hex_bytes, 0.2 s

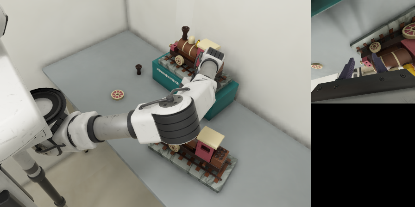R 105 699 593, -37 90 -25, 56 -1 -83, 52. Base. Camera 813, 0 74 67, 100 0 0

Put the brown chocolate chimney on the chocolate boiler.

7785B67FE87194192E875800800800
